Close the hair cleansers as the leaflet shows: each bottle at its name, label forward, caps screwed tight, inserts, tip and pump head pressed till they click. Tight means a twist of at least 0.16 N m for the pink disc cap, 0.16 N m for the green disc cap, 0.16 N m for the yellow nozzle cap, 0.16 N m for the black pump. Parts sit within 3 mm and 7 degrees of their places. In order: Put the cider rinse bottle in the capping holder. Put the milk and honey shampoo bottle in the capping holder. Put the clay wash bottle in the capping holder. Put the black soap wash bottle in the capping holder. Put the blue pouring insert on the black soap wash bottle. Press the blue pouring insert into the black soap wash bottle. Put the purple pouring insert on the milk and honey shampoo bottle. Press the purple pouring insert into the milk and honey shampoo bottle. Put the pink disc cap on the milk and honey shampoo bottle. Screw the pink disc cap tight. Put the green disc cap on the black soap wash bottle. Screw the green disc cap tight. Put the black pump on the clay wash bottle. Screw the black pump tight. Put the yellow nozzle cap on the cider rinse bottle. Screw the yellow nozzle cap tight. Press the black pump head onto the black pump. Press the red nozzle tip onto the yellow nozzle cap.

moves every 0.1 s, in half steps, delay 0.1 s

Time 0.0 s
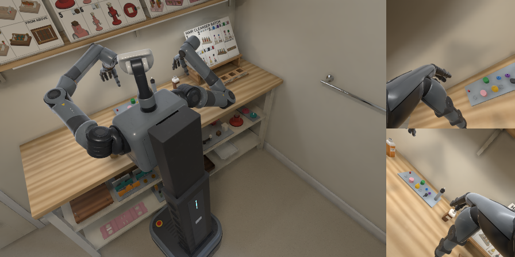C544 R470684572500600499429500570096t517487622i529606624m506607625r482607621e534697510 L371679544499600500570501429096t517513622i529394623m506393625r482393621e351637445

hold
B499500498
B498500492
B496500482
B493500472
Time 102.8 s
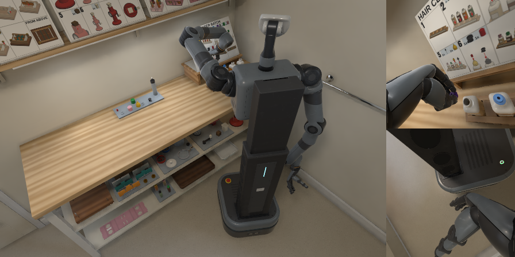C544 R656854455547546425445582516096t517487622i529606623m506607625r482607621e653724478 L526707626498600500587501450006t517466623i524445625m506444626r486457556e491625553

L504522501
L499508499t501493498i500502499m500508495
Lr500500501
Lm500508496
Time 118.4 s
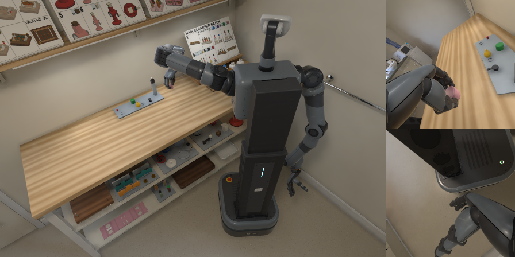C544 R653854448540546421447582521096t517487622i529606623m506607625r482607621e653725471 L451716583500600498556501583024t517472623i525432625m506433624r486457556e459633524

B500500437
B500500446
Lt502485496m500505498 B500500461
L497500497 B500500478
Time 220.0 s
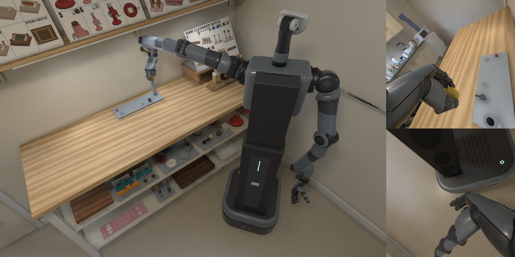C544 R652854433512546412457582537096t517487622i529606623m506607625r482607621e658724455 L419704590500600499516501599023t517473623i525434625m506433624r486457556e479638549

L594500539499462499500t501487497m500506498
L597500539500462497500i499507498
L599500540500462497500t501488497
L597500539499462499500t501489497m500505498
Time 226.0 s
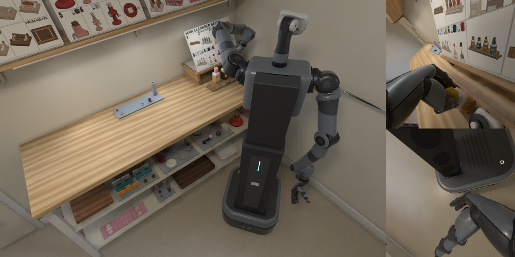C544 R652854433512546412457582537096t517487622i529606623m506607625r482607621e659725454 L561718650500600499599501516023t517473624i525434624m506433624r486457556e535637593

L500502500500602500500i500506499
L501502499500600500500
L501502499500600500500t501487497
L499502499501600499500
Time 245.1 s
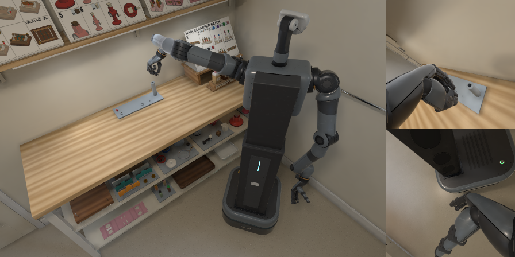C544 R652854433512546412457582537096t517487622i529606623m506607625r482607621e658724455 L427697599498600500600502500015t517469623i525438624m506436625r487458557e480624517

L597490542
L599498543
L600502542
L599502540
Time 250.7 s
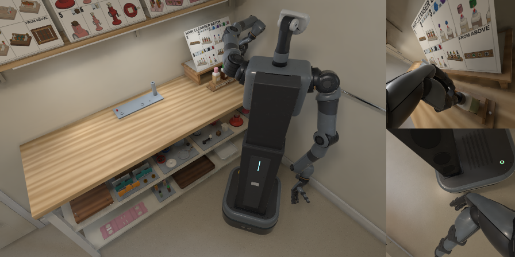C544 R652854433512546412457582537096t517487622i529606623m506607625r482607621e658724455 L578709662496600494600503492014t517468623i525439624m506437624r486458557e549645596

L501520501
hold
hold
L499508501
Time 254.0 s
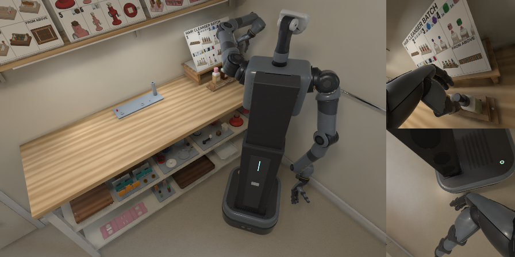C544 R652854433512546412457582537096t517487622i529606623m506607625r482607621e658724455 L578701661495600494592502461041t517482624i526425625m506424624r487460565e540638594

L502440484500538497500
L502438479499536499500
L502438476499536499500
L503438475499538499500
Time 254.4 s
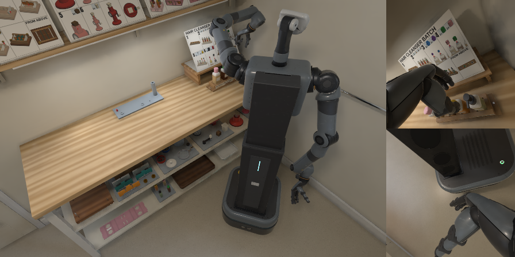C544 R652854433512546412457582537096t517487622i529606623m506607625r482607621e658724455 L578688658495600496577501437042t517483624i526425625m506424624r487460566e530630591

L502438473499538499500
L503438472500536497500
L503442466500536497500
L505446462499538499500
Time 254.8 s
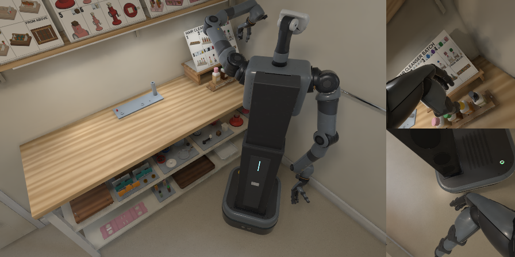C544 R652854433512546412457582537096t517487622i529606623m506607625r482607621e658724455 L579675652495600497557500418042t517483624i526425625m506424624r487460566e520624585

L505456453499538499500
L505470445500536497500
L505492439500536497500
L506510438500538497500
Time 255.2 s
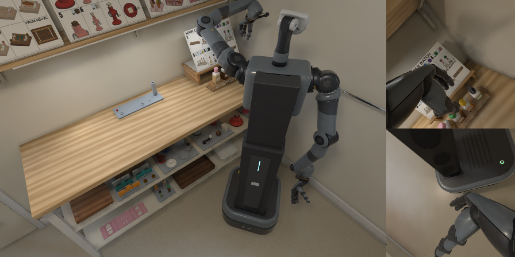C544 R652854433512546412457582537096t517487622i529606623m506607625r482607621e658724455 L580667641496600499531500405042t517483624i526425625m506424624r487460566e510621579

L506530443499538499500
L507542453499536499500
L506552460500536497500
L505554462500536497500
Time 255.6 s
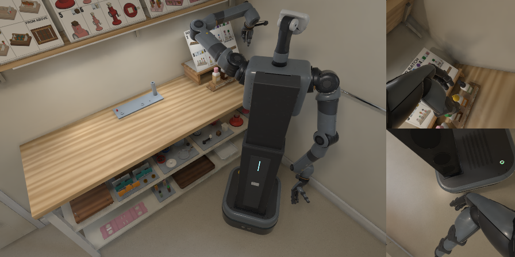C544 R652854433512546412457582537096t517487622i529606623m506607625r482607621e658724455 L582674629497600500503500400042t517483624i526425625m506424624r487460566e501624573

L502556465500536497500
L502558467500536497500
L503550472500532497500
L503540477500526497500
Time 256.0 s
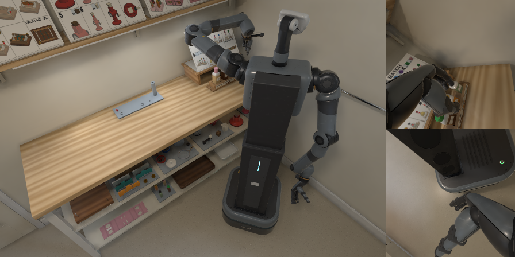C544 R652854433512546412457582537096t517487622i529606623m506607625r482607621e658724455 L583686622498600501476501403042t517483624i526425625m506424624r487460566e494628567

L500522489
L499508496499504499500
L500500500
hold
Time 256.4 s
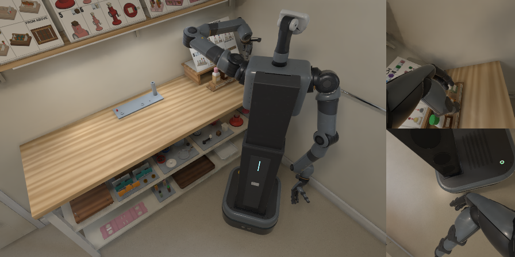C544 R652854433512546412457582537096t517487622i529606623m506607625r482607621e658724455 L583690619500600501468501405042t517483624i526425625m506424624r487460566e491629565

hold
B500500493
B500500481
L503500500 B500500466
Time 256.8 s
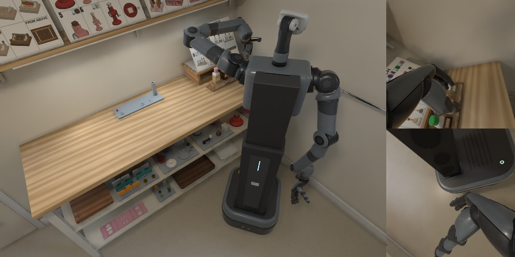C544 R651854432511546412458582538096t517487622i529606623m506607625r482607621e658724455 L584690619500600501467501406042t517483624i526425625m506424624r487460566e491630565

B500500454
R499500499 B500500444
R499500499 L503500500 B500500435
B500500429
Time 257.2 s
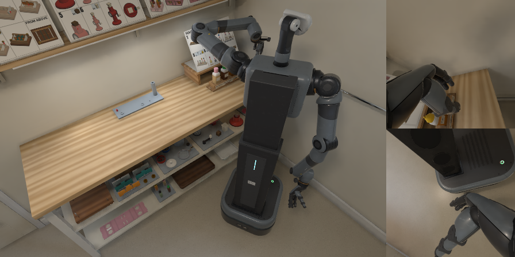C544 R643854424498546411463582543096t517487622i529606623m506607625r482607621e654724446 L604690619500600501454501411042t517483624i526425625m506424624r487460566e502630577

B500500425
L501498499 B500500423
B500500424
B500500428
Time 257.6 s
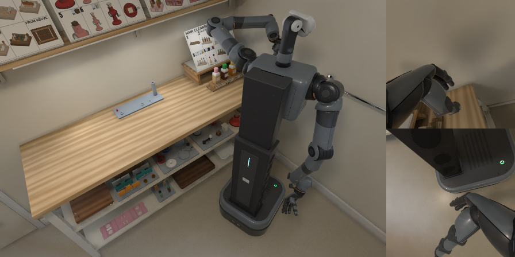C544 R628854414478546414474582551096t517487622i529606623m506607625r482607621e644724434 L633690613500600501435501424042t517483624i526425625m506424624r487460566e525629594

B500500433
B500500442
L497500500 B500500452
B500500464
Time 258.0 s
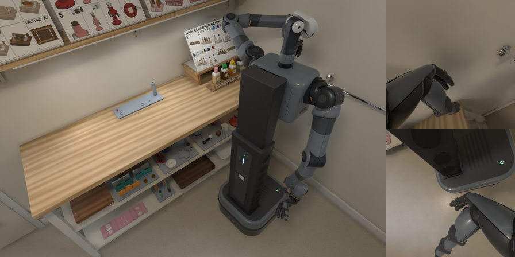C544 R614854408462546420484582555096t517487622i529606623m506607625r482607621e632724424 L657690602500600501422501438042t517483624i526425625m506424624r487460566e548629605

B500500477
L497500503 B499500490
R501500501 B493500499
B482500501
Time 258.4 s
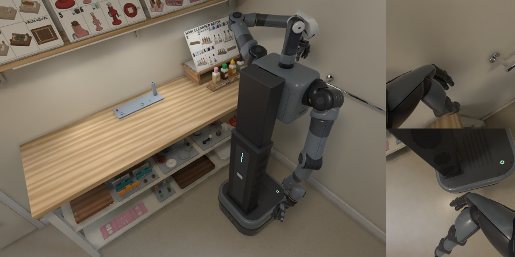C544 R609854407457546422487582555096t517487622i529606623m506607625r482607621e627724421 L663690598500600501418501442042t517483624i526425625m506424624r487460566e557629608

R499500499 L494498497 B468500501
B455500501
B446500501
B441500500
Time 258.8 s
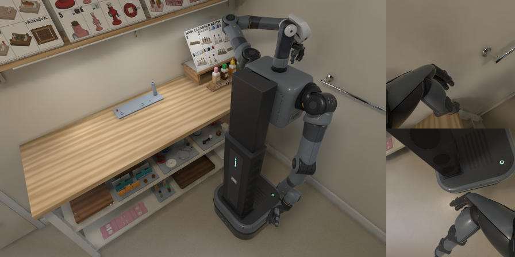C544 R597854398458546422487582555096t517487622i529606623m506607625r482607621e617724414 L651690589500600501418501442042t517483624i526425625m506424624r487460566e546630601

B438500500
B441500500
B447500500
B457500500
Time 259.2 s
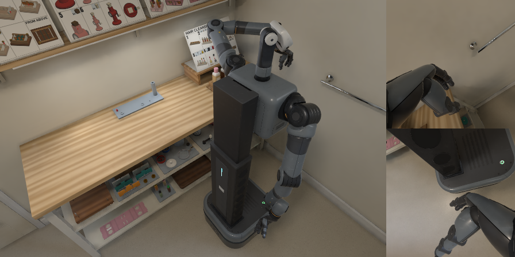C544 R576854383458546422487582555096t517487622i529606623m506607625r482607621e596724398 L629690574501600501419501442042t517483624i526425625m506424624r487460566e525630585

B469500500
B483500500
B495500503
B500500510
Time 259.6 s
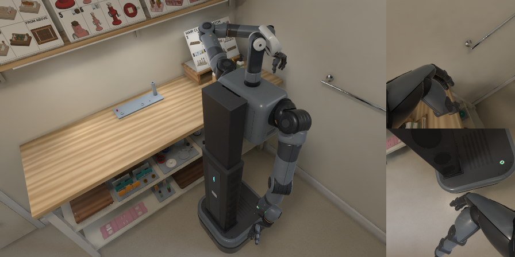C544 R566854376458546422487582556096t517487622i529606623m506607625r482607621e585724390 L619690567501600501419502442042t517483624i526425625m506424624r487460566e514630577

B501500522
R500500500 B500500535
L493496499 B500500546
L494498500 B500500555
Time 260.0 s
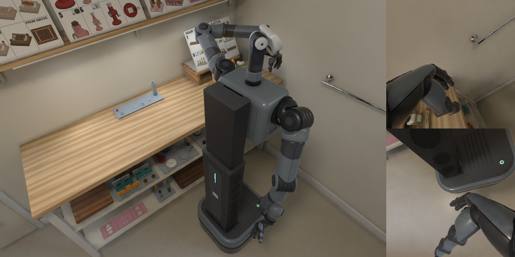C544 R573854378464546419483582554096t517487622i529606623m506607625r482607621e589724393 L612690573500600501423501436042t517483624i526425625m506424624r487460566e507630575

R501500501 L499500501 B500500563
L500502503 B500500569
B500500574
B500500578
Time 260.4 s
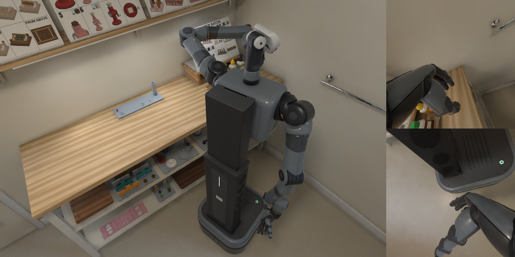C544 R587854384480546414473582550096t517487622i529606623m506607625r482607621e599725401 L588690583500600501436501423042t517483624i526425625m506424624r487460566e486630566

L499498499500498500500 B500500580
L499500499 B500500581
B500500578
B500500574
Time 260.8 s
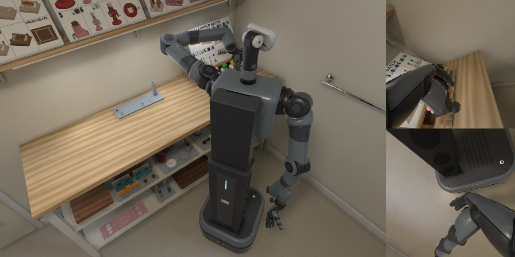C544 R602854395501546411462582542096t517487622i529606623m506607625r482607621e610725415 L556690589500600501457501410042t517483624i526425625m506424624r487460566e461630548

B500500570
B500500563
B500500555
L503500500 B500500544
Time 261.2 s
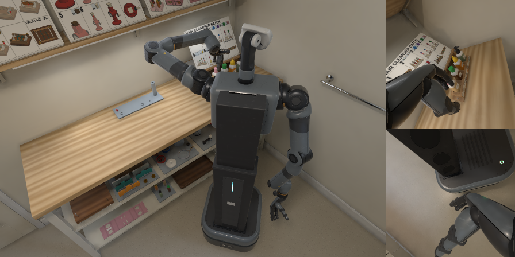C544 R612854406517546413455582535096t517487622i529606623m506607625r482607621e617725429 L532690588500600501474501403042t517483624i526425625m506424624r487460566e444630528

B500500534
B500500523
R499500499 L501498501 B500500512
L504498501501502501500
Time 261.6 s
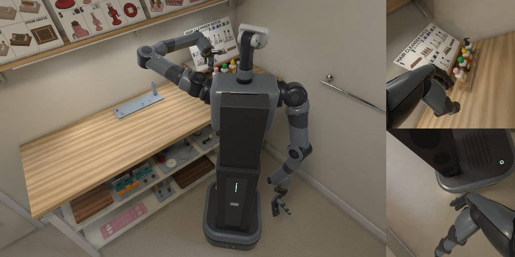C544 R617854414527546415451582529096t517487622i529606623m506607625r482607621e620725436 L517690585500600501486501401042t517483624i526425625m506424624r487460566e436630516

L503500500
L501500499500500500500
L500500500
hold
hold
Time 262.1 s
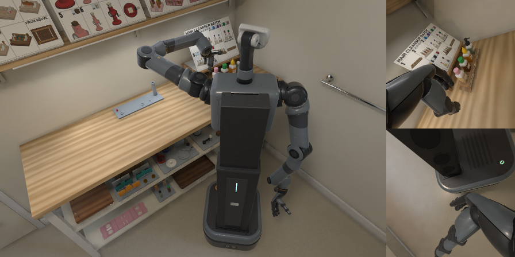C544 R617854414527546415451582529096t517487622i529606623m506607625r482607621e620724437 L517690585499600501485501401042t517483624i526425625m506424624r487460566e436630516

L472508497500492500500t500496500i500505500m500503500
L441516491500482500500t500495500i499506500m500505500
L414524487500474500500t500495500
L398528485500472500500t500499500m500501500
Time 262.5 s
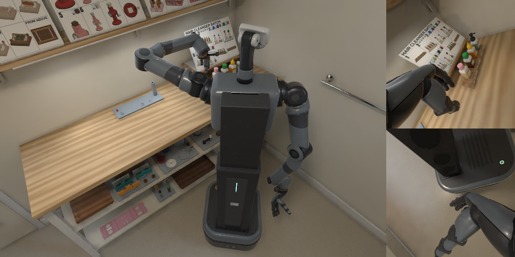C544 R617854414527546415451582529096t517487622i529606623m506607625r482607621e620724437 L509692584499600501494501400034t517479624i526429625m506428624r487460566e434630511

L391530486500470500500t500494499i500504499m500503499
L393528488500468500500t499499500i500501500m500502500
L394528489500468500500t500497500i500502500m500502500
L395530488499468501500t500491498i500504499m500504499r500499498
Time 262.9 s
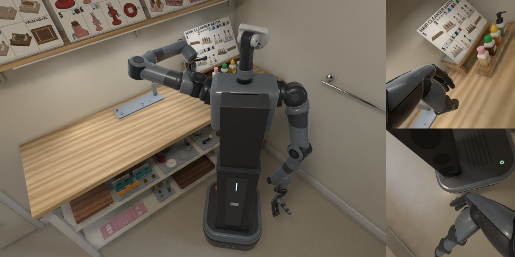C544 R617854414527546415451582529096t517487622i529606623m506607625r482607621e620724437 L489698582500600502514502401027t517475623i525432625m506430624r487460566e429632495

L394530486499468501500t500499500i500499500m500500501r500500501
L395528488500470500500t500502501r500500501e499506450
L395526488500470500500t500505501
L395524488500470500500
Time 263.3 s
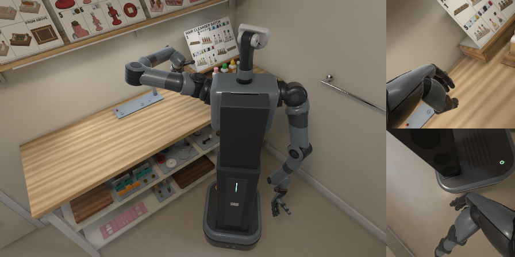C544 R617854414527546415451582529096t517487622i529606623m506607625r482607621e620725437 L463705579500600501539501408026t517474624i525432625m506431625r487460567e428632483

L394528486499468501500
L394530486500468503500m500500499
L393530488500468503500e502502484
L393528488500468500500
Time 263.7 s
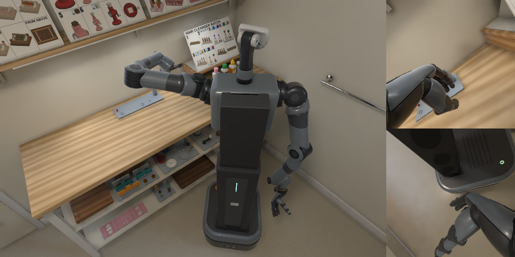C544 R617854414527546415451582529096t517487622i529606623m506607625r482607621e620724436 L440711576499600501560501420028t517475623i525431625m506431625r487460567e429631476

L395526488500468500500
L395528485500470500500
L400528486500470500500
L397528486500468503500e496506516
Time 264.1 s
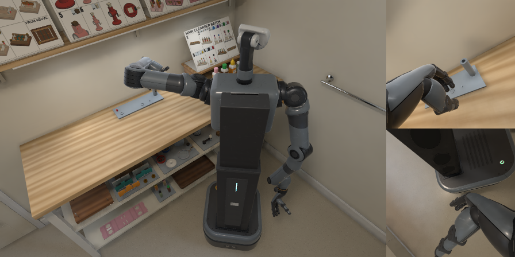C544 R617854414527546415451582529096t517487622i529606623m506607625r482607621e620725436 L420716574499600500575500434028t517475623i526431625m506431624r487460567e429631475

L395530488500468503500
L394530489501470501500
L395530488500470500500
L397528489500470500500
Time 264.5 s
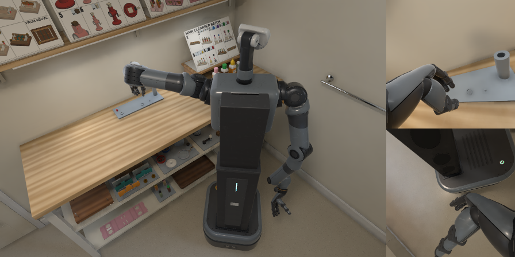C544 R617854414527546415451582529096t517487622i529606623m506607625r482607621e620725436 L394724571499600500589501455028t517475623i526431625m506431624r487460567e428633480

L394530486500468503500
L394530486500468503500
L395530488500468500500
L393530488500468500500
